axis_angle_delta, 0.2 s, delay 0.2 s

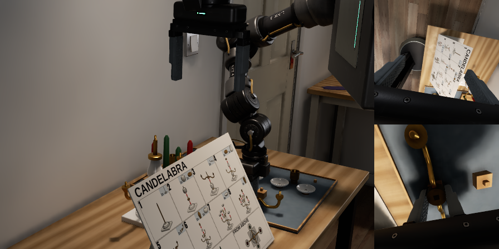R 293 -254 838, 0 0 -100, -43 -90 0, 30. L 419 294 1308, 0 0 -100, 87 -50 0, 110. Camera 399 1167 1507, 5 -95 -31, -100 -7 3

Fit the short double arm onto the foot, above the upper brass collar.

right position: -0.1 0.0 3.7; rotation: 0.06 -0.50 -0.86 0.1; gripper: 2.0
